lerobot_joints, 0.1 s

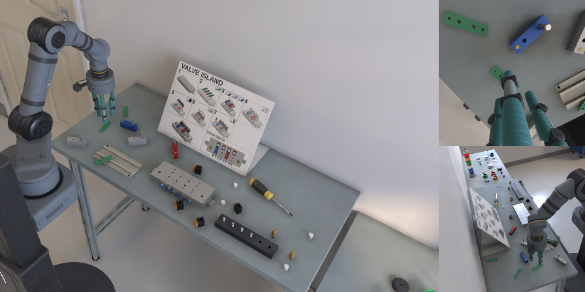R joints -49 48 21 115 -14 51 -23, 482 128 929, -1 0 -100, 20 -98 0, 42. Torso joints 736. Base. Camera -436 -911 2087, 63 35 -69, 55 -83 7
{"j1.pos": -49.5, "j2.pos": 47.7, "j3.pos": 21.0, "j4.pos": 115.4, "j5.pos": -13.8, "j6.pos": 51.3, "j7.pos": -23.1, "grip.pos": 33, "t1.pos": 736.2, "forward.pos": 0.0, "left.pos": 0.0, "turn_left.pos": 0.0}

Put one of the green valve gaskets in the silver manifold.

{"j1.pos": -50.0, "j2.pos": 47.9, "j3.pos": 23.1, "j4.pos": 115.9, "j5.pos": -12.9, "j6.pos": 48.0, "j7.pos": -22.2, "grip.pos": 33, "t1.pos": 736.1, "forward.pos": 0.0, "left.pos": 0.0, "turn_left.pos": 0.0}
